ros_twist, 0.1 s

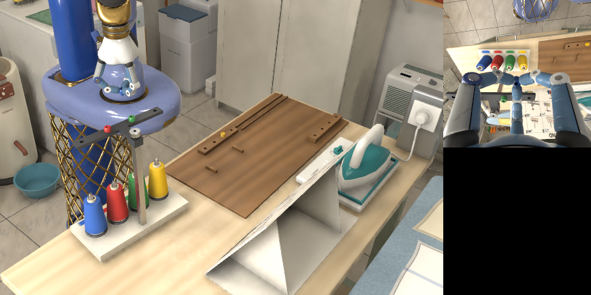R 348 -253 324, 0 1 -100, 61 79 1, 10, tips 0 -14 132, 11 6 132, -11 6 132. Base. Camera 1142 -930 916, -47 65 -59, 79 61 4

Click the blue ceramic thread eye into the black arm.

twist: {linear: {x: 0.063, y: -0.219, z: 0.034}, angular: {x: 0.00, y: 0.00, z: 0.00}}
gripper: {position: 0.000}
thumb: {thumb_x: 0.000, thumb_y: 0.000, thumb_z: 0.000}
index: {index_x: 0.000, index_y: 0.000, index_z: 0.000}
middle: {middle_x: 0.000, middle_y: 0.000, middle_z: 0.000}
cmd_vel: {linear: {x: 0.000, y: 0.000}, angular: {z: 0.00}}
